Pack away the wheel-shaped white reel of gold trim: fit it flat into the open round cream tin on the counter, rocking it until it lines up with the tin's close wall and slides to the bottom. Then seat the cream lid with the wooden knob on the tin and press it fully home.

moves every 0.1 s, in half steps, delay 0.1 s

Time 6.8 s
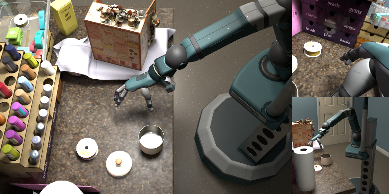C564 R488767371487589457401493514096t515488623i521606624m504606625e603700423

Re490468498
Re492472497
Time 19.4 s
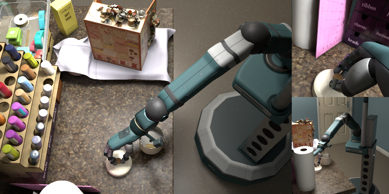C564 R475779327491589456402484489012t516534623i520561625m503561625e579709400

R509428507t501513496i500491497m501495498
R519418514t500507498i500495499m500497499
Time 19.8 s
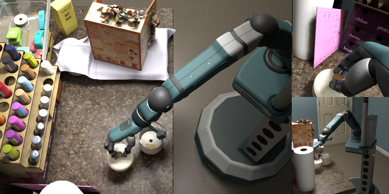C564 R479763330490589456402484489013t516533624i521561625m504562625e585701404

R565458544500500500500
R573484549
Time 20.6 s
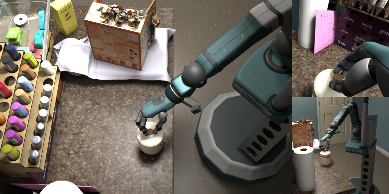C564 R503761346490589456402484491013t516533624i521561625m504562625e606686417

R502504504m500497499
Ri499496499
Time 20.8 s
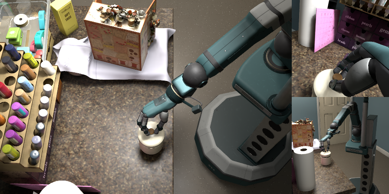C564 R503762346490589456402484491014t516533624i521561625m504562626e606686417

Rt500505499i499497499
R500500500t500506499
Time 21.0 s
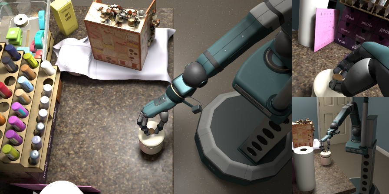C564 R503762347490589456402484491014t516533624i521561625m504562625e606686417

R500506500i500496499
R500510500
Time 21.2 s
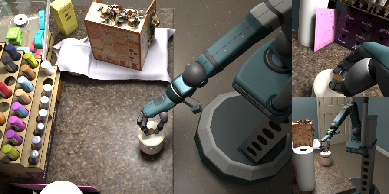C564 R503762347490589456402484491014t516532624i521561625m504562625e606686417

R500512500
R500510500t500505498i500497499m501498499
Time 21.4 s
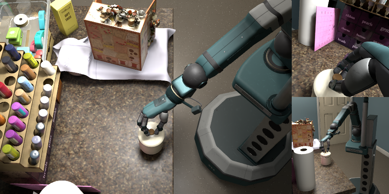C564 R503764347490589456402484491014t516532624i521561625m504562625e605687417

R500512500t500504499i500498499
R500516500
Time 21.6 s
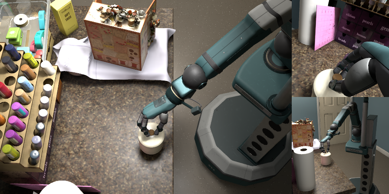C564 R503765346490589456402484491014t516532624i521561625m504562625e605687417

R500516500t500505499
R501516502t500507498i499497499
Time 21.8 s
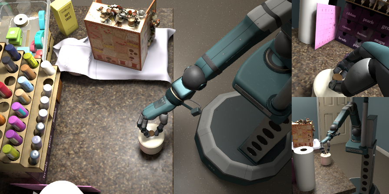C564 R503767346490589456402484491014t516532624i521561625m504562625e604687416

R501514502
R500512500t500507498i499496499
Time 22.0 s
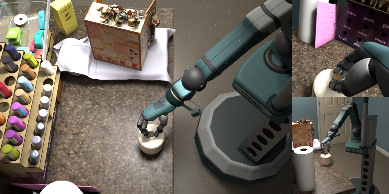C564 R503768346490589456402484491014t516532624i521562625m504562625e604687416

R500510500500500500500t500509498i500495499m500496499
Rt501511497i500493498
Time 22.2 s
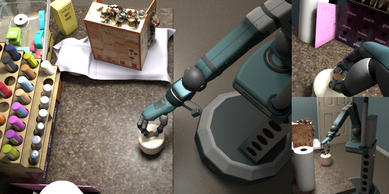C564 R503768346489589456402484491014t516533624i521562625m504562625e603687416

Rt501513496i500492497m500495498
Rt500512497
Rt500508498i499495499m500497499
R500504500t500503499i500499500m500499500
R500500500t500499500i500501500m500501500
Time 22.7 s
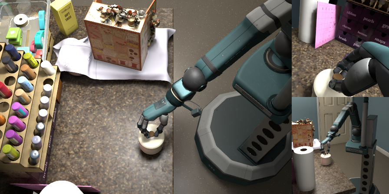C564 R503768346489589456402484491013t517533624i521562625m504562625e604687416

Rt500496500i500503500m500503500
R500498500t500495500i500505500m500506500
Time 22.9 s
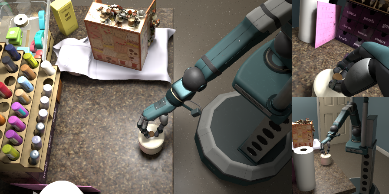C564 R503768346490589456402484491016t517532624i522563625m504563625e604687416

R500496500t499481500i500518500m500518500
R500492500t499474500i500521500
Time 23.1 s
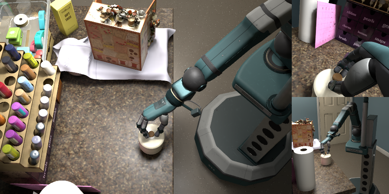C564 R503768346490589456402484491027t516527624i522568625m504569625e604687416

R500484500t499481500i499516500m500515500
R500476500502500499500t499492500
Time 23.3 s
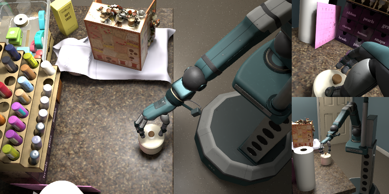C564 R503767346490589456402484491052t516513624i522581626m504579625e604687416

R503460503503500497500
R509444507502500495500
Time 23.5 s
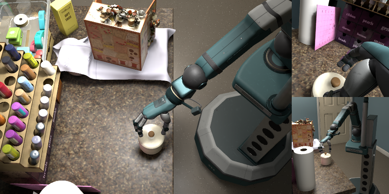C564 R503764347490590457402485490060t515509624i521584625m504584625e605687417

R515438511502500495500
R522446515504500494500
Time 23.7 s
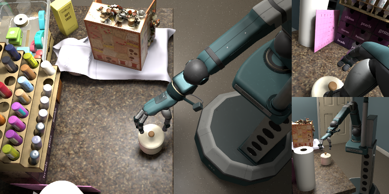C564 R505757347492590457401487491060t515509624i521584625m504584625e607686418

R521460513504500494500
R518472512504500494500
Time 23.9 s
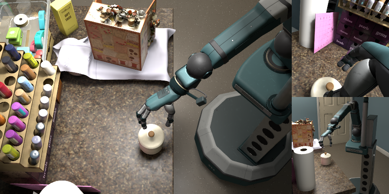C564 R507752349494591459401489491060t515509624i521584625m504584625e610684420

R509486507
hold
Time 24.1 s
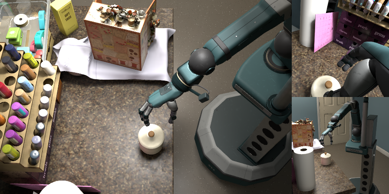C564 R509749350496592460401491490060t515509624i521584625m504584625e613683422

hold
hold
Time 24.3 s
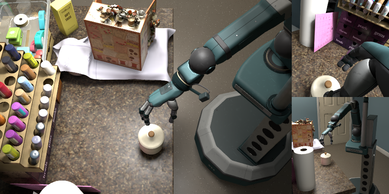C564 R509749350496592460401491490060t515509624i521584625m504584625e613683422

hold
hold
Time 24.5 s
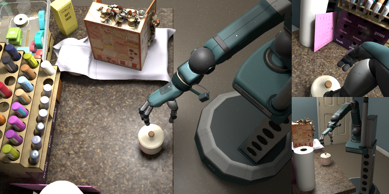C564 R509749350496592460401491490060t515509624i521584625m504584625e613683422

hold
hold
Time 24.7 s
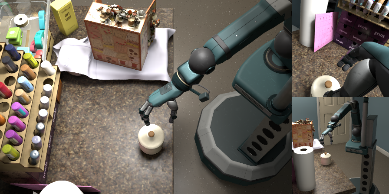C564 R509749350496592460401491490060t515509624i521584625m504584625e613683422

hold
hold
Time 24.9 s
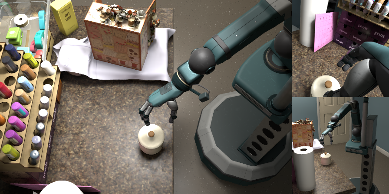C564 R509749350496592460401491490060t515509624i521584625m504584625e613683422

done
